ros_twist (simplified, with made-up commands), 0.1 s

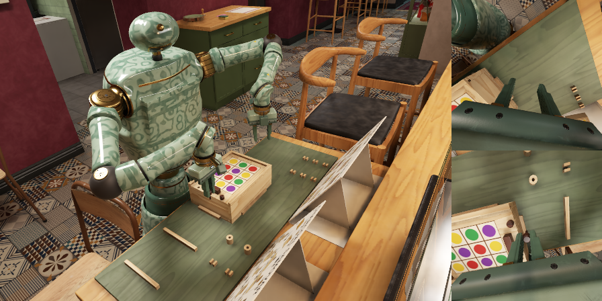R 448 -170 144, 1 0 -100, 0 -100 0, 15. L 399 226 134, 0 0 -100, 71 71 0, 46. Base. Camera 1014 -724 813, -55 63 -55, 78 62 -7

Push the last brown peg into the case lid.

right_twist: {linear: {x: -0.194, y: 0.067, z: 0.020}, angular: {x: 0.00, y: 0.00, z: 0.00}}
right_gripper: {position: 0.000}
left_twist: {linear: {x: 0.000, y: 0.000, z: 0.000}, angular: {x: 0.00, y: 0.00, z: 0.00}}
left_gripper: {position: 0.046}
cmd_vel: {linear: {x: 0.000, y: 0.000}, angular: {z: 0.00}}
